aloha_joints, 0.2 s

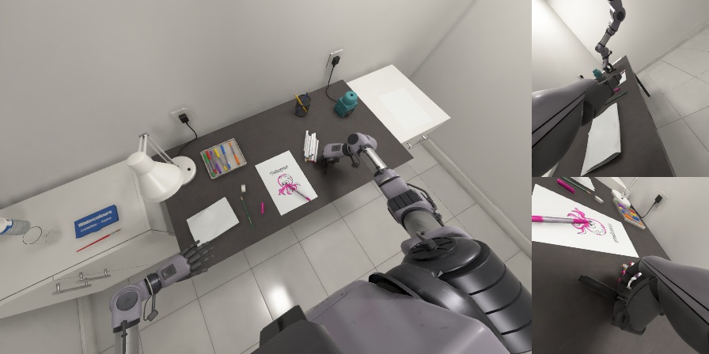R joints 4 41 68 78 -61 -73, 411 -506 770, 0 0 -100, 71 71 0, 4, tips 16 31 108, 22 56 109, 5 44 64, -12 42 56, -27 39 52. L joints -20 35 114 85 -75 -78, 284 243 845, 2 -29 -96, -9 95 -29, 29, tips 56 -104 75, 30 -143 97, 5 -154 102, -20 -145 97, -44 -122 85. Torso joints 528. Base. Camera 209 -28 1615, 31 -18 -93, -50 -87 0
[-0.350, 0.615, 1.994, 1.491, -1.309, -1.369, 0.31, 0.056, -0.104, 0.075, 0.030, -0.143, 0.097, 0.005, -0.154, 0.102, -0.020, -0.145, 0.097, -0.044, -0.122, 0.085, 0.062, 0.715, 1.187, 1.367, -1.071, -1.273, 0.04, 0.016, 0.031, 0.108, 0.022, 0.056, 0.109, 0.005, 0.044, 0.064, -0.012, 0.042, 0.056, -0.027, 0.039, 0.052, 0.528, 0.000, 0.000, 0.000]

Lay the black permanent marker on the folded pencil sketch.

[-0.350, 0.614, 1.994, 1.489, -1.309, -1.369, 0.31, 0.056, -0.104, 0.075, 0.030, -0.142, 0.098, 0.005, -0.153, 0.102, -0.020, -0.145, 0.098, -0.044, -0.121, 0.086, 0.000, 0.783, 1.320, 1.397, -1.070, -1.171, 0.00, 0.017, 0.036, 0.107, 0.022, 0.052, 0.107, 0.005, 0.044, 0.063, -0.012, 0.043, 0.056, -0.027, 0.040, 0.051, 0.528, 0.000, 0.000, 0.000]
